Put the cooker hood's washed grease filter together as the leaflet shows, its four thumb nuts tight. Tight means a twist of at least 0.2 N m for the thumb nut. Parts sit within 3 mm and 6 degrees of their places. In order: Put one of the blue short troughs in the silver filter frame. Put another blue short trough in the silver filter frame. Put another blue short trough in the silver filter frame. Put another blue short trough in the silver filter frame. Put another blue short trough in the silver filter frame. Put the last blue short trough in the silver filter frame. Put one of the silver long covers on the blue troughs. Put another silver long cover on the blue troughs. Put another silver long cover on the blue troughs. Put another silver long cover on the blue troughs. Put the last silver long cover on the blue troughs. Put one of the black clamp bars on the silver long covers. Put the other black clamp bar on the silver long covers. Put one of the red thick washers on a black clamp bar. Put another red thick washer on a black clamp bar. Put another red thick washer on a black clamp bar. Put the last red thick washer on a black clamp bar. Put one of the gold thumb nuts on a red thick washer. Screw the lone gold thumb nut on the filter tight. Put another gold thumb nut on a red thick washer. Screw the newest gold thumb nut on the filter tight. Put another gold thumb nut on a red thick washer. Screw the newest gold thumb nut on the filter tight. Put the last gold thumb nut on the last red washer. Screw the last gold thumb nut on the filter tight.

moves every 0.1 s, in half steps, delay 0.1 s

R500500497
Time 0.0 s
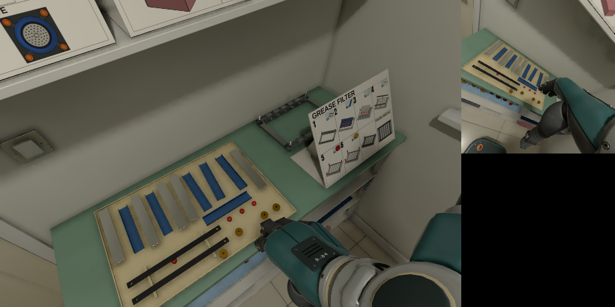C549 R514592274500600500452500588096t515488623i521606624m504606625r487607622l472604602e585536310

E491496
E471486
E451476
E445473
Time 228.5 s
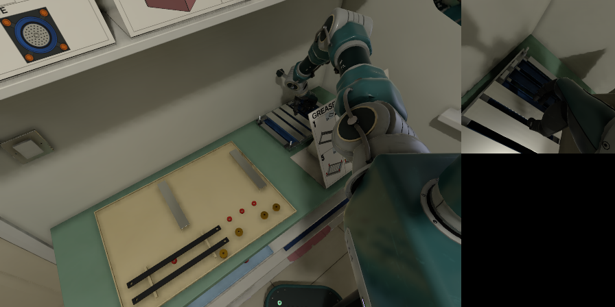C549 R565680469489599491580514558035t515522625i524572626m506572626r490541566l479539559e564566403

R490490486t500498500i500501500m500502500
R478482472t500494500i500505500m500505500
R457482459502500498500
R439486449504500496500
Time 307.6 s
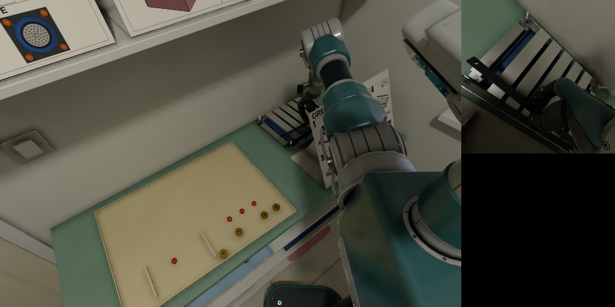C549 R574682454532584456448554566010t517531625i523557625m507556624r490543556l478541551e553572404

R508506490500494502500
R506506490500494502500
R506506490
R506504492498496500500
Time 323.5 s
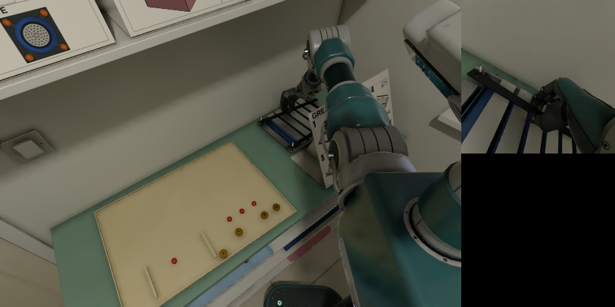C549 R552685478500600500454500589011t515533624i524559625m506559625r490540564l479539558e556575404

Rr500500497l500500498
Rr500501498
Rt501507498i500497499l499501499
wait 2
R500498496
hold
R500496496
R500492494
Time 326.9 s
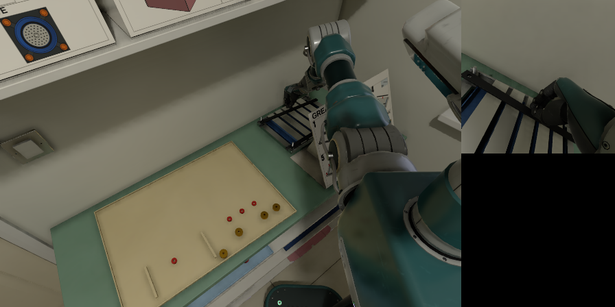C549 R555681479500600500454500589000t516543624i524554626m507548623r490542558l478541553e556572404

Rt499461500i491540496m501501465r500499507l500499506
Rt501470496i494522495m502507480r500499505l500499505
Rt501485496i496509497r500500504l500500503
Rm501502497l500500502
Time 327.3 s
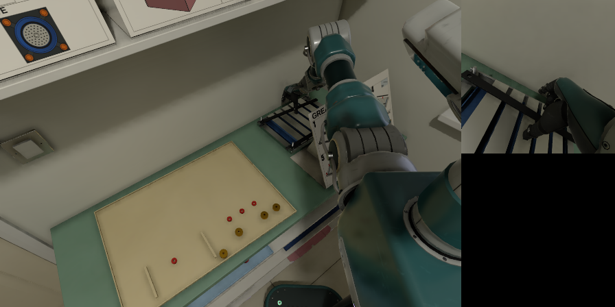C549 R555681479500600500454500589059t515497626i517602625m506541577r490540564l478540558e556572404

Rt499501500i499499500m500501499
R500500496t500509501i500493502
R502504496t500514501i500488502
R502506496t500512498i500490500
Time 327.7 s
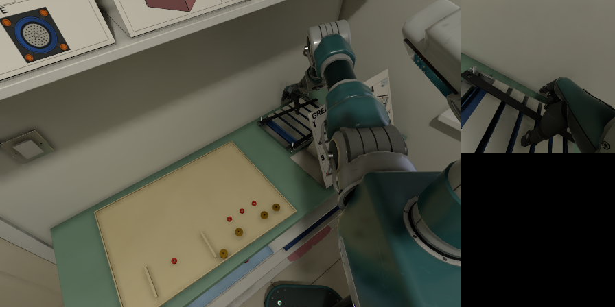C549 R555681479500600500454500589064t515493624i515601625m506543575r490540566l478540559e556573404

R500506496t500511492
Rt500512485i500498498
Rt501510485i500495491
R500498496t501510489i500489483
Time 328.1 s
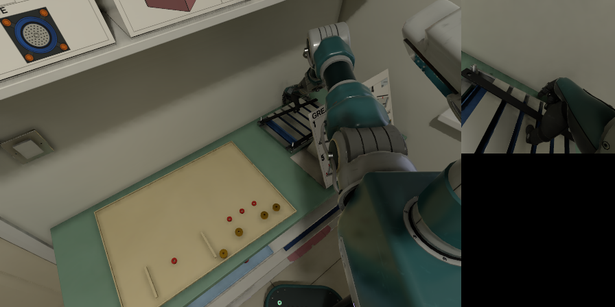C549 R555682479500600500454500589041t515510617i515590626m506543575r490540566l478540560e556574404

Rt502511495i501490483
Rt501508498i501491490
Ri502490497
Rt500501500i501495500
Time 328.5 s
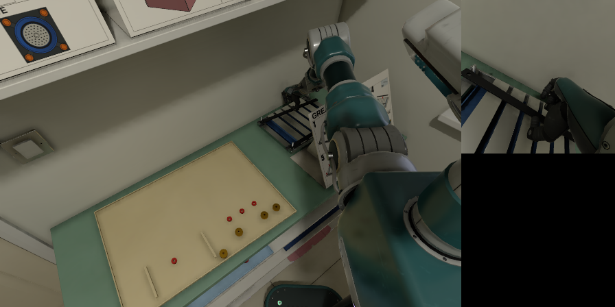C549 R555682479500600500454500589022t517523606i516577608m506543575r490540566l478540560e556574404

Rt500499500i501495500
Rt500499500i500497500
Rt500502500
Rt499500500m500500499
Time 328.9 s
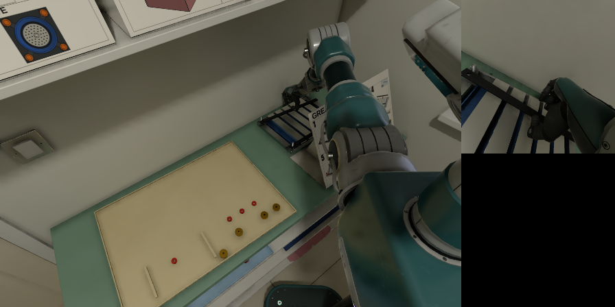C549 R555682479500600500454500589018t517523606i517569608m506543575r490540566l478540560e556574404

R498498494t500499500
Rt500500499i500499500
Rt501503499i501497499m500500499r500500498l501500499
Rt501504499i501496498m500500497r500500497l501500497
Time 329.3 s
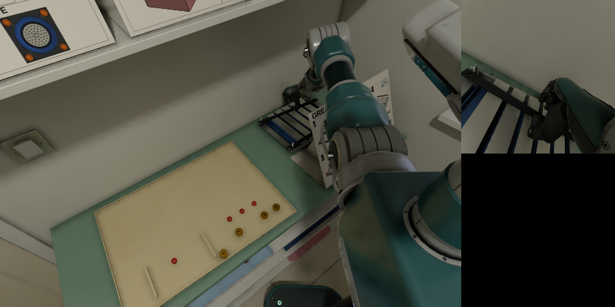C549 R555682479500600500454500589016t517524606i517568608m506543574r490540566l478540560e556574404

Rt500502501i500501500m500500501r500500501l500499500
Rt501498501i499503502r500500502
Rt518507504i498514508m500499511l500500502
R500498496t539526499i500539509m498518539r499503525l501498507
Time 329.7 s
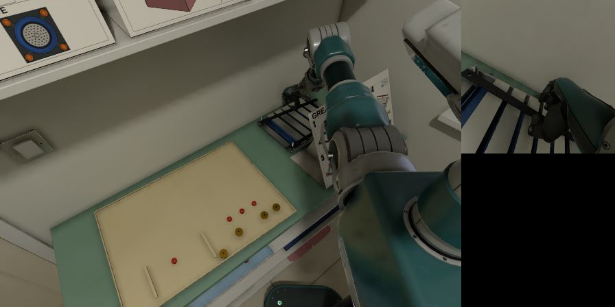C549 R555682479500600500454500589015t518526607i517568608m506543574r490540566l479539559e556574404

Rt546546487i505561497m497566549r495536552l495513535
Rt531557472i508556486m498599524r493589540l484551543
Rt502556466i508533484m500591488r494595509l479580519
Rt490536475i504515490r497568480l485569492
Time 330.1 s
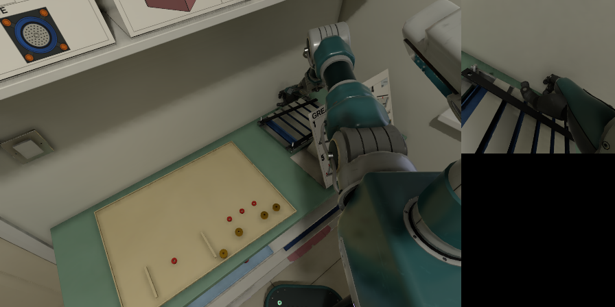C549 R555682479500600500454500589032t570577591i521626611m503622623r484599622l469567604e556574404

Rt490515489i502509494m501513491r500517490l493528489
Rt497497504i498496505m499501499l498507494
Rt496483512i495465519m499455508r501474513l500489507
Rt486469514i495434518m501418484r505425504l509452511
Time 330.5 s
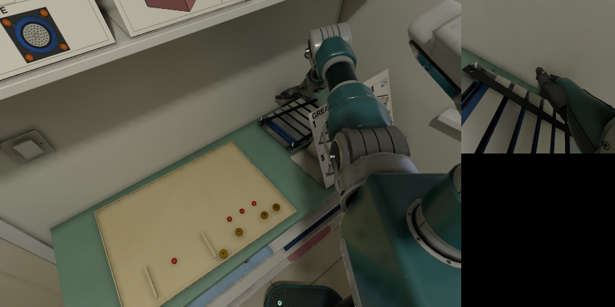C549 R556682478500600499454501589015t560600576i522628612m504631619r483634608l458616592e556574404

Rt474459507i497426509m502419456r507410467l518426486
Rt468460496m501455451r505436450l517438465
Rt478471496i500482497m500489475l513473459
Rt487485495i500496499m501498493l505496478
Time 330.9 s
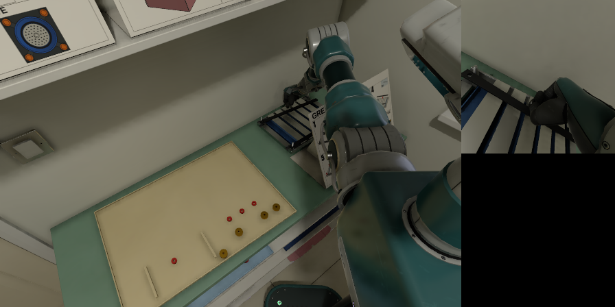C549 R554682479500600500454500589000t530554585i517552625m506544579r490541576l476540574e556574404

Rt495494498i500497499m500500497r500500494l501500492
R502500494t497498498i500498500
R510498488496498496500i500498500m500500498l500500499
R522494480490496492500i500498500
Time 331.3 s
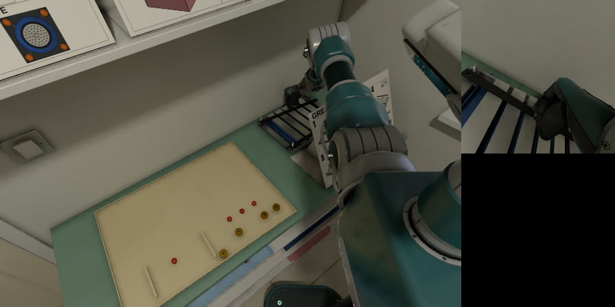C549 R555682479500600500454500589000t521545581i517550625m506544575r490540567l478539560e556574404

R535492469482494488500
R545492461478492486500
R547494457476490484500
R545498455476492484500
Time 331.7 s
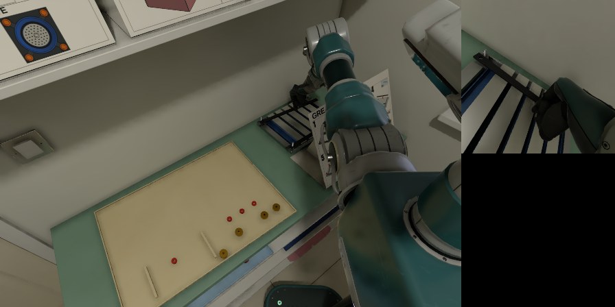C549 R563681472509599487450516585000t521544581i517547624m506543575r490540566l478539560e555572404

R543500457474494484500
R543502457472494484500
R543504457472494482500
R541506457474496482500
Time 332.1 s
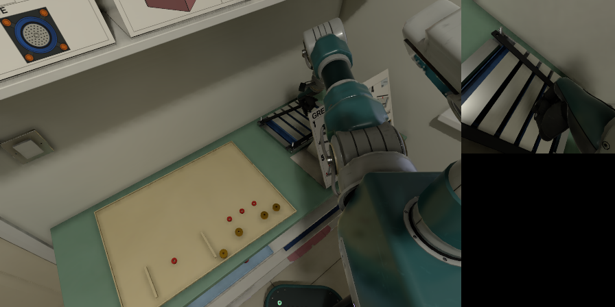C549 R573681463521593469449538577000t521544581i517547624m506543575r490540566l478539560e554572404

R539508457478496486500
R535510459482496488500
R525510470
R514508480496500498500
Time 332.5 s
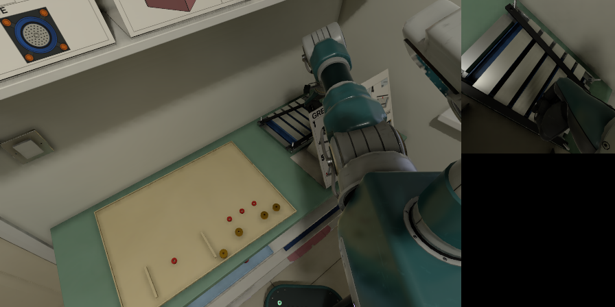C549 R581683455531584456451554569000t521544581i517547624m506543575r490540566l478539560e554575404

R506504488
hold
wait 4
R498498498
hold
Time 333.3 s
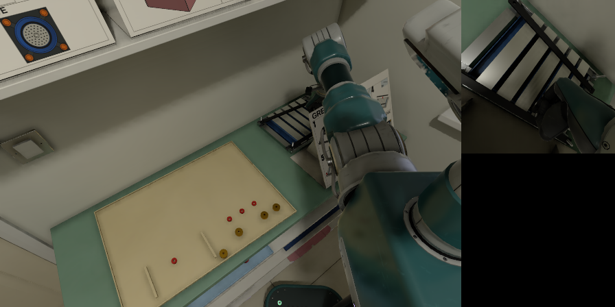C549 R583684453531584455452555569000t521544581i517547624m506543575r490540566l478539560e555576404

hold
hold
R500502496
R500506496
R502508496
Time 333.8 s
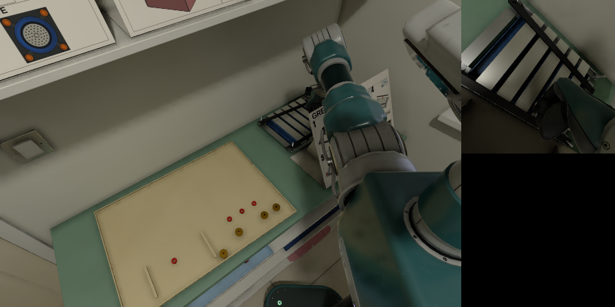C549 R583684453531584455452555569000t521544581i517547624m506543575r490540566l478539560e555576404

R502508496
R504504494
R504500490
R504498488
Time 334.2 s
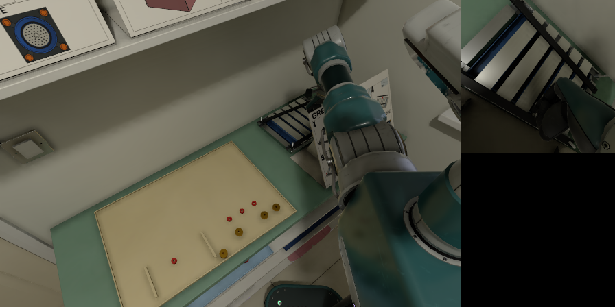C549 R583686452531584455452554569000t521544581i517546624m506543575r490540566l478539560e555577404

R504500488i500502501
R504498490
R504498492
R502498492
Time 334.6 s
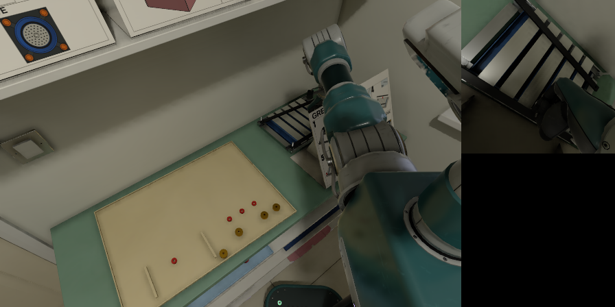C549 R584686451531584455452554569000t521544581i517548625m506543575r490540566l478539560e555576404

R502498494
hold
Ri500498499
hold
Ri500497499
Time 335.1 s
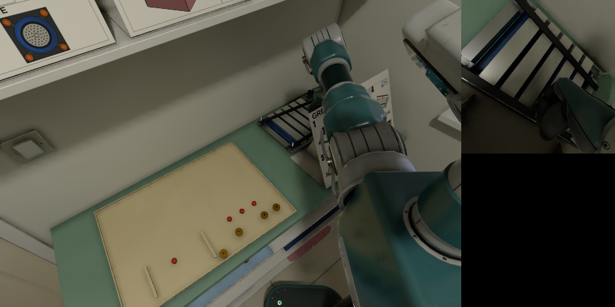C549 R584686451531584455452554569000t521544581i517549625m506543575r490540566l478539560e555576404

hold
Ri500495498
Ri500497499
R502500494i500497499
R504500490i500498499
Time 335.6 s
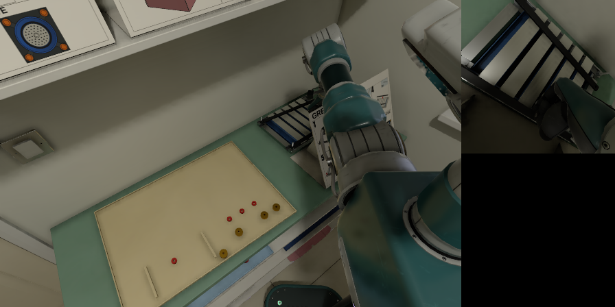C549 R584686451531584455452554569000t521544581i517549625m506543575r490540566l478539560e555576404

R506500488i500497499
R508500488
R510500488i500497499
R510500486i501494498
